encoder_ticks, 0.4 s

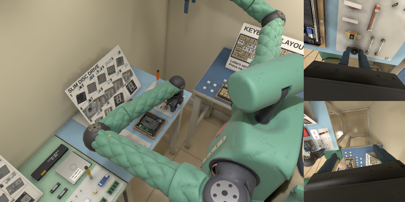R joints -27 88 54 105 95 -116 14, 543 -718 1225, 0 0 -100, 0 -100 0, 110. L joints 77 -5 -101 106 -106 84 -74, 439 -315 818, 0 0 -100, -12 -99 0, 25. Torso joints 669. Camera 174 535 1978, 27 -57 -78, -90 -44 0
1741,3045,2662,3240,3126,725,2211,110,2922,1996,900,3256,842,3006,1205,25,669

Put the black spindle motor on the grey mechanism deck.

1741,3045,2662,3240,3126,725,2211,110,2923,1996,901,3257,844,3008,1205,18,669
